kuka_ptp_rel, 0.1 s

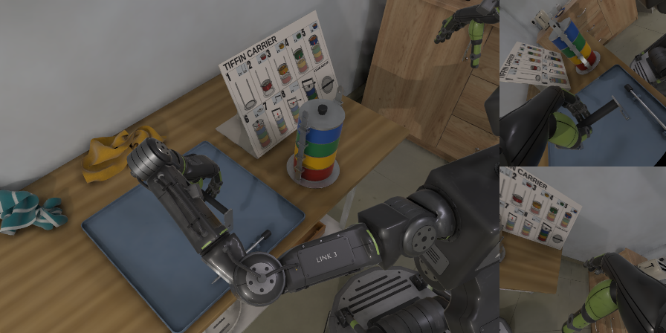R joints 144 39 -83 108 -72 102 -108, 339 -121 352, 0 0 -100, 100 0 0, 96, tips 15 -12 123, 21 106 124, 4 106 125, -13 107 122, -28 104 102. L joints -25 89 52 73 120 -109 -72, 326 543 152, 1 0 -100, -37 93 0, 10, tips 15 -35 124, 24 -60 125, 6 -60 125, -10 -42 56, -22 -42 51. Torso joints 230. Base. Camera -247 676 900, 61 -26 -75, -40 -91 -1

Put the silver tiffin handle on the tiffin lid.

L: GRIP(0.0)
